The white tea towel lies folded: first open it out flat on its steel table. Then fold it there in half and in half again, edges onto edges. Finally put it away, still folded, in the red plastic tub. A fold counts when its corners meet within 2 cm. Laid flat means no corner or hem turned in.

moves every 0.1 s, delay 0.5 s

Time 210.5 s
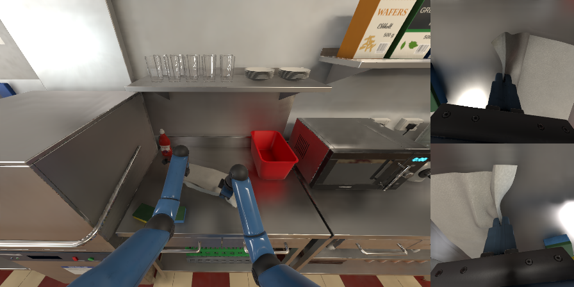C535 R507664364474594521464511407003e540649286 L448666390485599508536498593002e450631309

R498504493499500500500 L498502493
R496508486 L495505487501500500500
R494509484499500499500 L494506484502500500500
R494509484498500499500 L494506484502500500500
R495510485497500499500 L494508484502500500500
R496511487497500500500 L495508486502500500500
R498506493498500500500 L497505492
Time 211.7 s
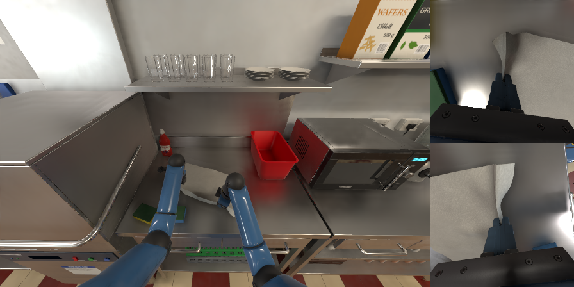C535 R503670355475596516464507407003e540652279 L445671381485598512536494593002e448641299

R496500501 L495500498501500500500
R492500502499500500500 L490500497
R490499502 L488500496501500501500
R491499502499500499500 L488499496
R495499502 L493500497
hold
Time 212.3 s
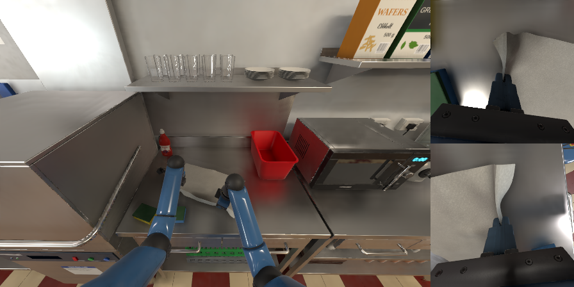C535 R503671355476596516464506407003e539652278 L444671380485598512536494593002e448642298

L501499500501500500500
hold
R500500499
hold
R500501500
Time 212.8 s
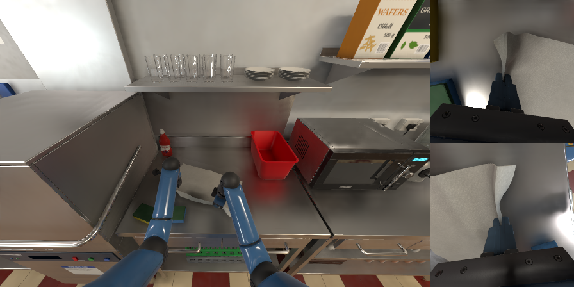C535 R499671356477596514464505407003e537651281 L439671378484598514536493593002e446644296

R501504501
R501505501500500500517 L500500500
hold
hold
hold
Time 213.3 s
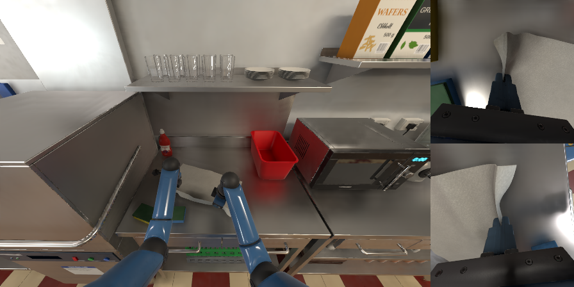C535 R499671356476596514464505407003e537651281 L439671378484598515536492593002e446644296

R500500500
hold
R500500500500500500518
hold
hold
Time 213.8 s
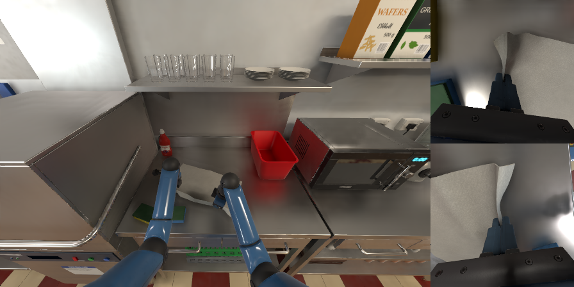C535 R499672356476596514464505407012e537651280 L439671378484598515536492593002e446644296

R500499500
hold
hold
R502493503502500501500
R504479509506500503500
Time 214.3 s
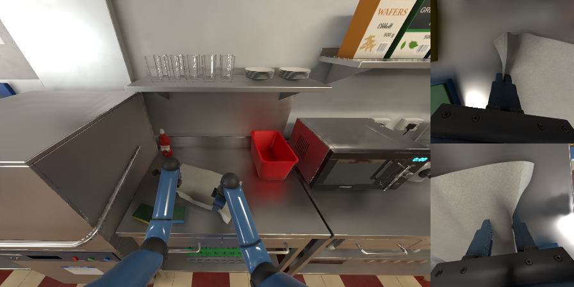C535 R499673356476596514464505407038e537651280 L439671378484598515536492593002e446644296

R510475516506502502495
R519485523500506498500
R526496529494508495489
R530501531492509494500
R531503532493510493494
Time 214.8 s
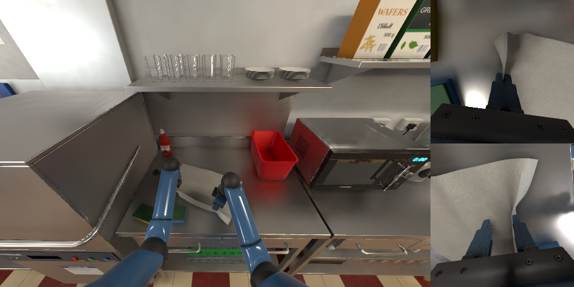C535 R500670357475595517464507407038e538651280 L439671378484598515536492593002e446644296

R531504532493510493500
R531503531493510493494
R531503531493510493500
R529505531493510493497
R526508529494508494500
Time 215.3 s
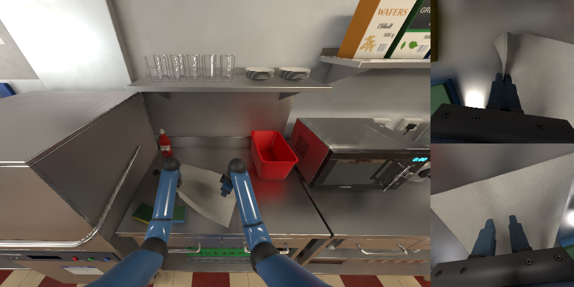C535 R513665372483598514453505412021e539644292 L439671378484598515536492593002e446644295

R520513525497505496500
R512520519499503498500
R506522512
R502519506
R501514502
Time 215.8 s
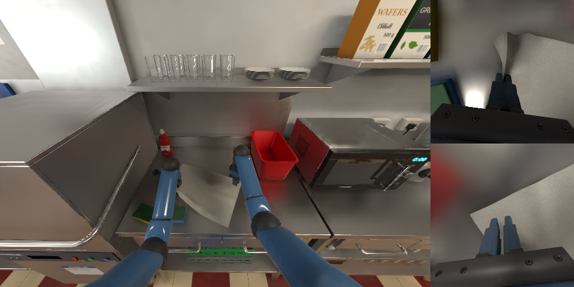C535 R529668389498600501437500422012e541629310 L439671378484598515536492593002e446644296

R503506501
R506503500
R508503501
R508503501
R508503501
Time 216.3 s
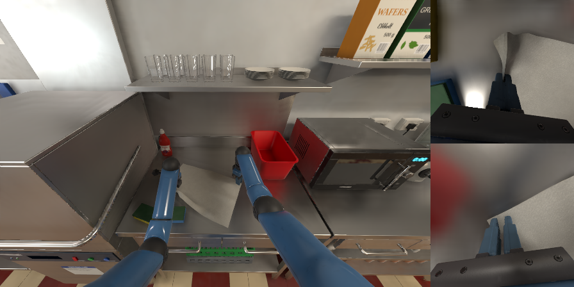C535 R535678397500600499434499425012e543618318 L439671378484598515536492593002e446644296

R507503501
R504503500
R501499499
R498491499
R493481497501498500516
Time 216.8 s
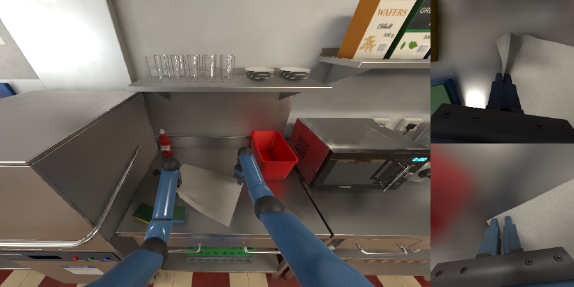C535 R538678398500600500434500425012e545617319 L439671378484598515536492593002e446644296

R487472491503495500500
R483469485504492500535
R480467483504491500500
R483473485503492500500
R492486492
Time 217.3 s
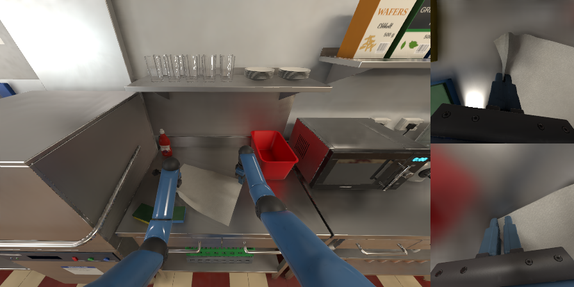C535 R538676398500600500435500424012e545617318 L439671378484598515536492593002e446644295

hold
R500500501
hold
hold
hold
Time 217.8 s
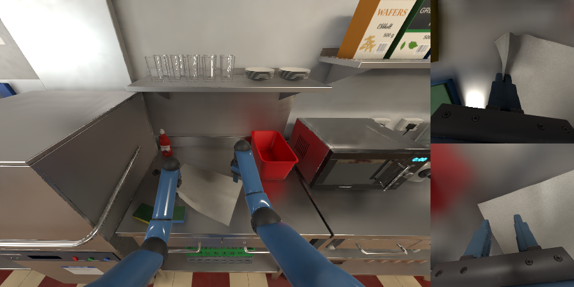C535 R530660391500600507445506416047e542626312 L439671378484598515536492593002e446644296

hold
hold
R486501488504498501506
R472501475507496503511
R468501470508496503500
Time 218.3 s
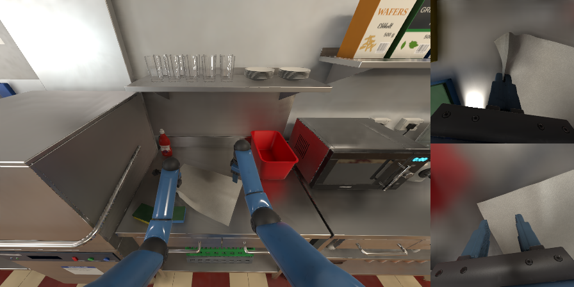C535 R530660391500600506445505416047e541626312 L439671378484598515536492593002e446644296

R468501471508496503516
R468502471507496503500
R469502471507496503504
R472504469506496503500
R474505467504496504500
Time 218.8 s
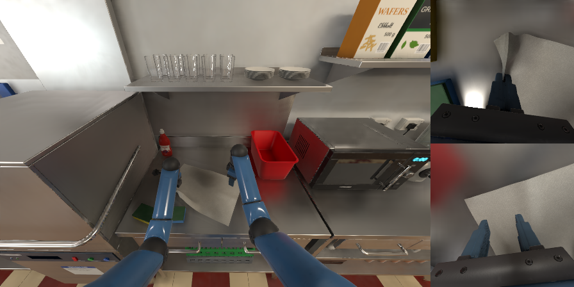C535 R522661384497599513448510415049e539632306 L439671378484598515536492593002e446644295

R478507465501495506500
R481508463499494507504
R482509462498495507500
R483508464498495506500
R490505478498497504500
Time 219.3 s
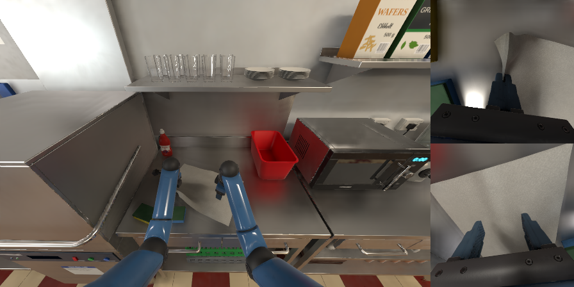C535 R505662367490596526454519413067e535646289 L439671378484598515536492593002e446644295

R497502493
R500500500
hold
hold
hold
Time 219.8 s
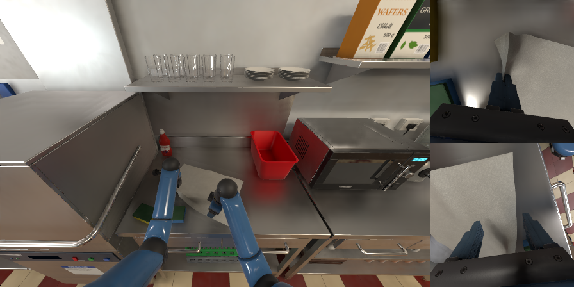C535 R495666348476594524460513409071e537654274 L439671378484598515536492593002e446644296

R501510502495500497500
R502519504490500493497
R501520504490500493500
R501518503492500495500
R501516501
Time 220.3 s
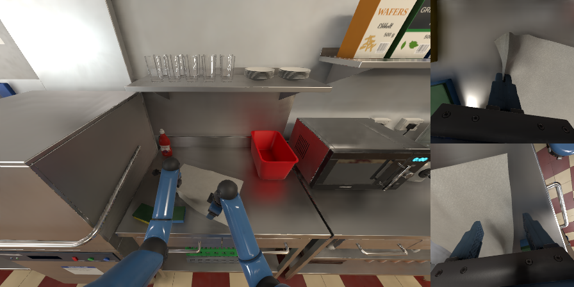C535 R495666347476594523461512409071e537654273 L439671378484598515536492593002e446644296

R501512500499500499500
R501507498
R500501500500500500489
R501501502
R502501505500500501490
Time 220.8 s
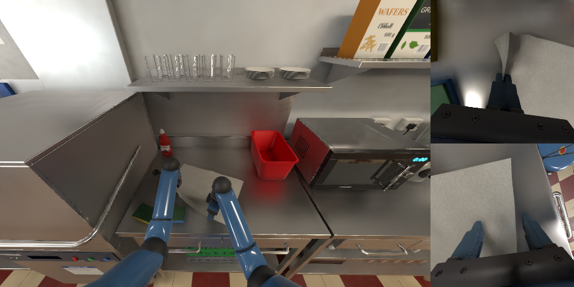C535 R496676349485599508461502408068e535651278 L439671378484598515536492593002e446644295

R502501507
R502501506500500500490
R503501506500500500490
R503501505499500500490
R502501505
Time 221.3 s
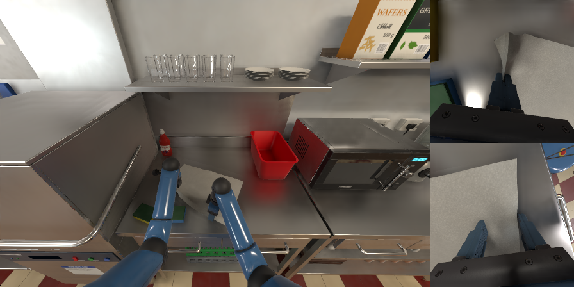C535 R496678350485599508461502408050e535652278 L439671378484598515536492593002e446644296

R502501505500500500490
R502501505
R502501504
R502501504500500500490
R502501504500500500490
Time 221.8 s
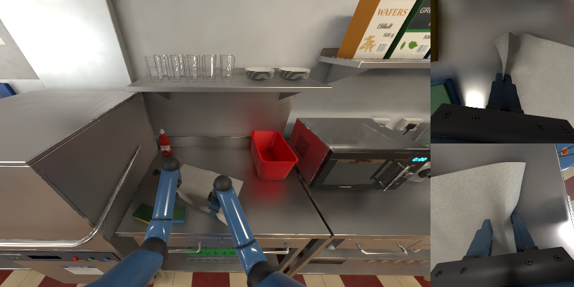C535 R497678353485599507461501408037e535651280 L439671378484598515536492593002e446644296

R502501504500500500492
R502501504500500500492
R502501502500500501495
R501501501
R500501501500500500500
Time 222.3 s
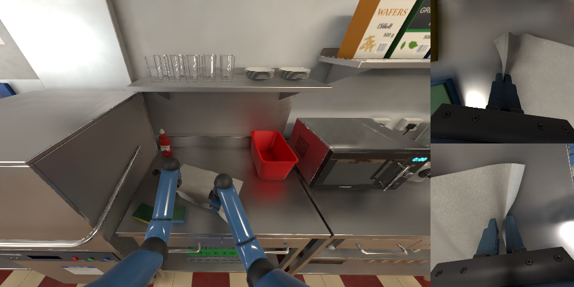C535 R498678355485599508462502408017e535650282 L439671378484598515536492593002e446644296

R500501500
hold
hold
hold
R505486511 L505496512496501500500
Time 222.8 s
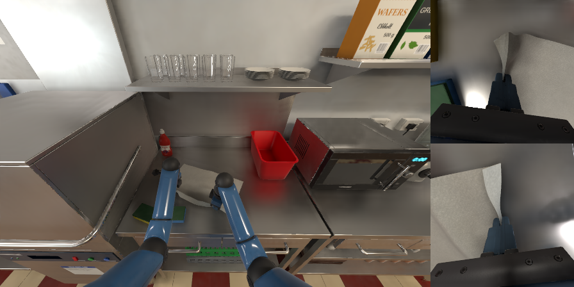C535 R499678357485599508462501408003e535649283 L439671378484598515536492593002e446644296

R509472522 L510492526492503500500
R512470530502500501500 L513487534
R514476534504500502500 L514485537
R515484536501500500500 L514487538500500500500
R516492536497500498500 L515492538
R514500533 L513500534
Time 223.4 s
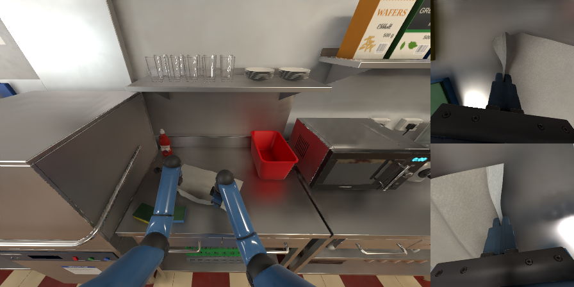C535 R500673360485599508462502408003e535648286 L441670383484598511537495593002e446642299

R512506528 L511507529502500500500
R510509524 L510509524503500499500
R506505514 L506505514
L502501504
hold
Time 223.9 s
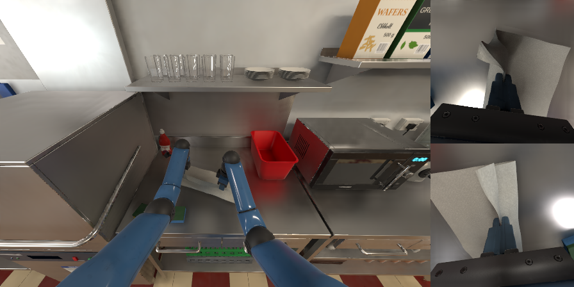C535 R508665379485599508462501408003e535637301 L449664403484599507538500592002e450620318

hold
hold
hold
hold
R500500501
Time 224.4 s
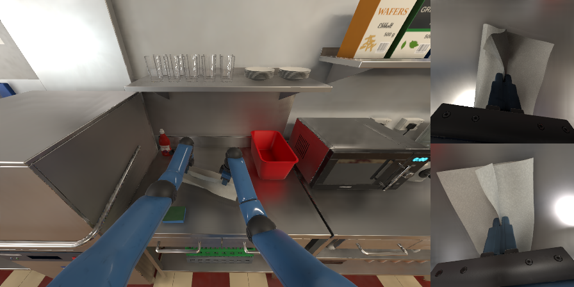C535 R512667387485599508462502408003e537631307 L452667411485598510538497592002e452606326

hold
hold
hold
hold
hold
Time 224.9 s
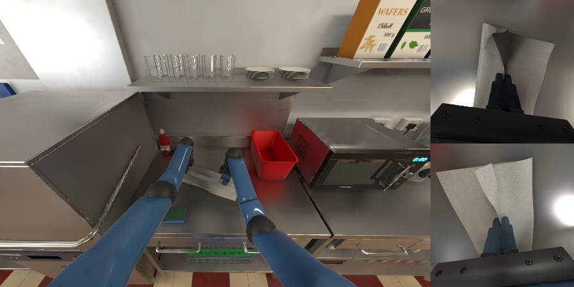C535 R512668387485599508462502408003e537631307 L452668411485598510538497592002e452606325

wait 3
R503500505 L502500505505500500500
R505500512 L504501510510500500500
R506504514 L504505512513500500500
R505510512 L504509512514500500500
R504515508 L504512509509500499500
R502516506 L503511507
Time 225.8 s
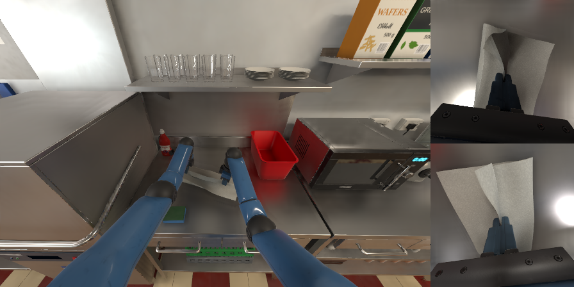C535 R512668388485599508462502408003e537631307 L452667411485598511538496592002e452606326

R501511503 L501506504501500500500
R501503501
hold
hold
hold
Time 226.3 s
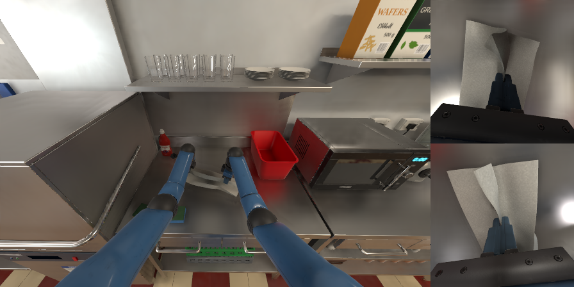C535 R514673394485599508462501408003e538626311 L454672417486595529538478590002e453617320

hold
R500495500
R500490501
R500488501
R500489501
R500493501
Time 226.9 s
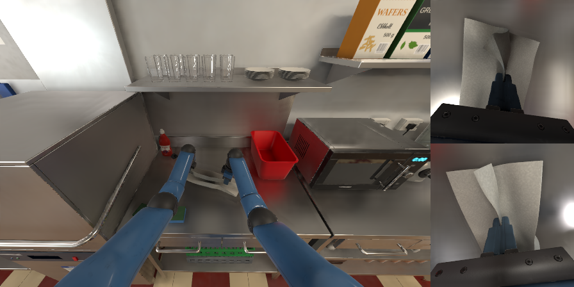C535 R515675395485599508462502408003e538626312 L455673418486594530538477590002e453616321

hold
hold
hold
hold
hold
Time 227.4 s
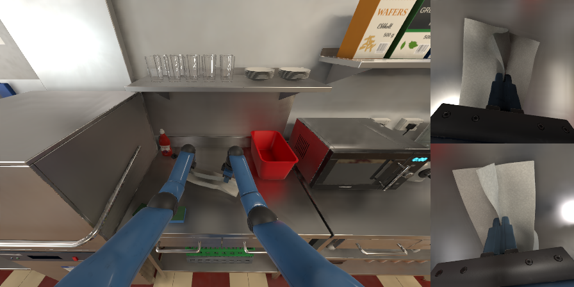C535 R515670395485599508462502408003e538625313 L455673418486594530538477590002e453616321

R501504502
R502509504
R503511505
R503511505500500500512 L500501500500500500512
R502507503
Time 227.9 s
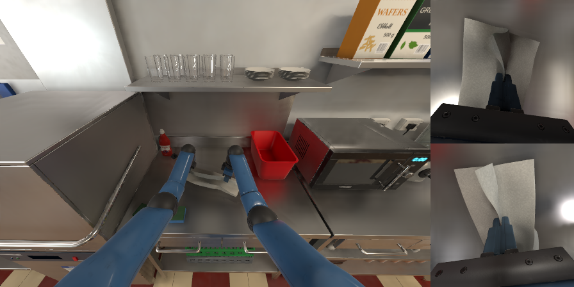C535 R515670395485599508462502408003e538624313 L455673418486594530538477590002e453615321

R500502502500500500526 L500501501500500500526
R500499501
R500499501 L500499501
L500499501
L501499501
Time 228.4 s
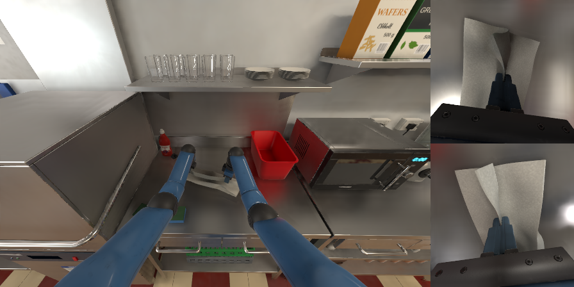C535 R516675397485599508462501408003e539623314 L455673418486594530538477590002e453615321

R501499501 L501499501
R501499503 L501499503502500500500
R504500511503500501500 L505498512508500499500
R508501519506500501500 L509498521515500499500
R511500523506500501500 L511498525518500499500
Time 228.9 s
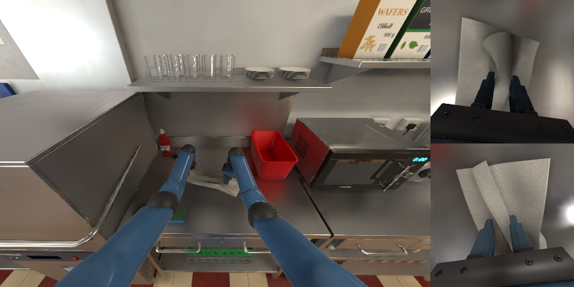C535 R516675398485599508462501408029e539622315 L455673418486594530538477590028e453615321

R511498523506500501500 L511497524518500499500
R508493519506500501500 L508492520517500499500
R504486512505500501500 L505488513514500498500
R501476502503500500500 L500482503507498498500
R499471493501501499503 L496478494501496497504
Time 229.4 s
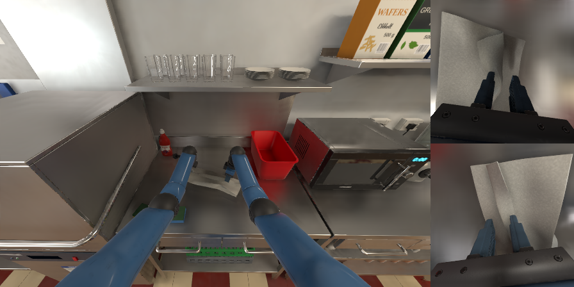C535 R518675404484598513462506408029e540619317 L457673425487589544538464585028e454616320

R499479490 L494482493499492493500
R501490491500500499505 L493491495498487490508
R502496492500500498500 L493495497497485489500
R503497493500500498503 L493496498496486489504
R503497492 L492496497496486489500
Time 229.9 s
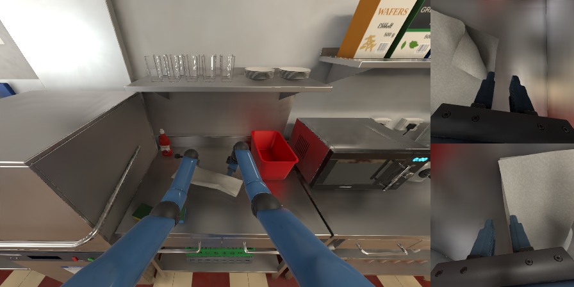C535 R521667410483596521462513409029e542615319 L460666432488578562534444576028e455622316

R502496492499500499500 L492495496497485489504
R502496492499501498500 L493495496497485489500
R502495492500501498505 L493494496497486489503
R502496492500500498500 L493495497497486489500
R503496492 L492496497496486489504
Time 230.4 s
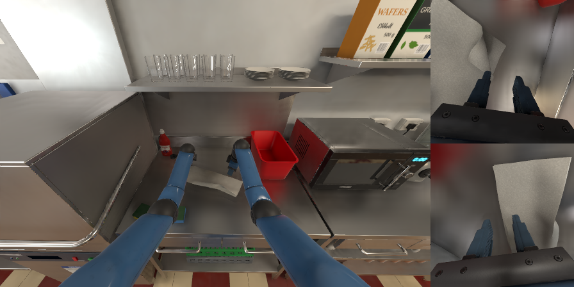C535 R522662406486597521461514409037e541621316 L456661429490583555504445583040e453621317

R503496492500500499500 L493495497496486489500
R503496492500501498505 L493495496497485489504
R502496492 L493495496497485489500
R502495492499500498500 L492494497497486489504
R502495492 L492495496497486489500
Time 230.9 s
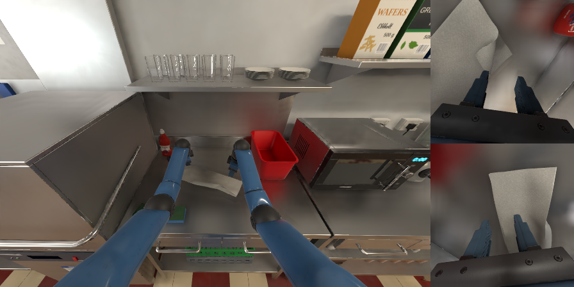C535 R523660401489597521461515409042e541624313 L452659428493588548469453582051e450617320

R502496492500500498505 L493496496497486489503
R503496492 L493496497496486489500
R503496492500500499500 L493495497496486489504
R503496493499501498500 L493495496497486489500
R502496492499501498505 L493495496497485489504
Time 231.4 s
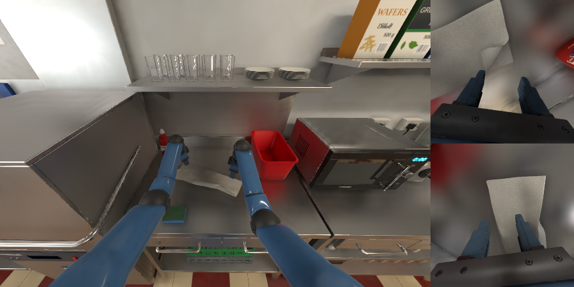C535 R525657397492598521461516409047e541627311 L448656426500591541438468572059e446613322

R502495492500500498500 L493495496497485489500
R502496493 L492495497497487490500
R501498495 L495498498498492494500
R501499498 L499499499
hold
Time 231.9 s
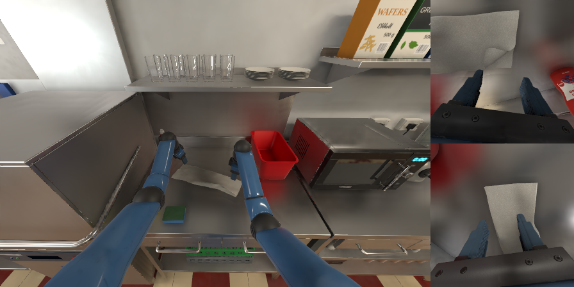C535 R526655393495598520461517410057e541630309 L444654424509593536416488552070e441611324

hold
R500500500
R499504500e499505501 L500505500e500506500
R499512500e499513501 L500513500e500514500
R500520500e500519500 L500520500e500520500
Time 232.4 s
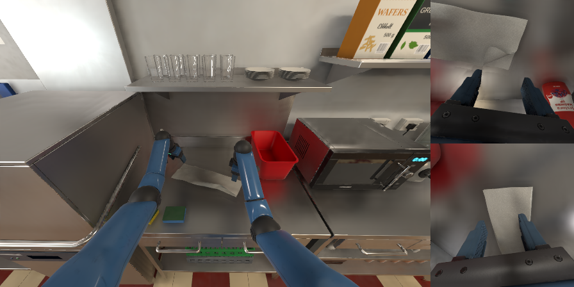C535 R527654390497598520461518409057e541631307 L441653423515593535408500538070e438611324

R501523500e500521499 L500522500e500521500
R500521500e500520500 L500521500e500521500
R500515500e499518501 L500515500e500519500
R500507499 L500507499
hold
